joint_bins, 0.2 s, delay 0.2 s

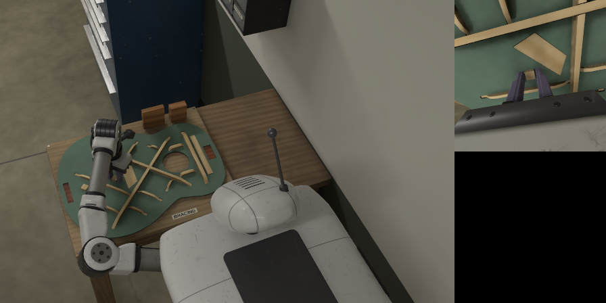R joints -82 105 74 104 71 102 19, 650 212 17, -1 0 -100, -71 -70 0, 24. Torso joints 456. Base. Camera -342 364 1404, 54 -30 -78, -40 -91 7

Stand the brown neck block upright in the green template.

129 130 126 125 126 130 129 55 128 128 128 128
